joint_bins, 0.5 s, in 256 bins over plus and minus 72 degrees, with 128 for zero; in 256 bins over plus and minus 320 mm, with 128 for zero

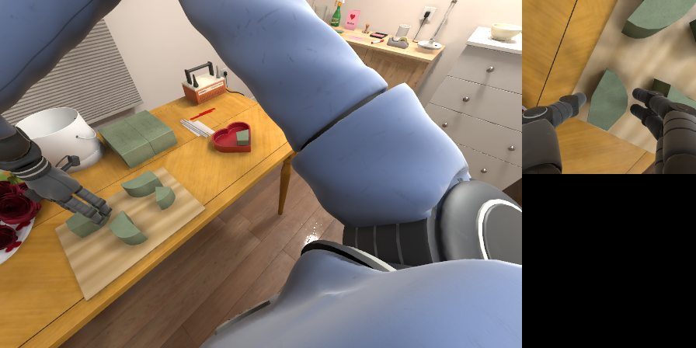R joints 118 0 -120 101 -56 22 -26, 674 173 822, -1 0 -100, -80 -60 0, 77, tips 0 -51 177, 15 49 178, -15 49 178. Torso joints 530. Camera 119 -49 1343, 53 -40 -75, -60 -80 0

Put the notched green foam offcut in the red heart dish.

128 128 128 128 128 128 128 99 128 131 128 128 125 128 128 125 128 128
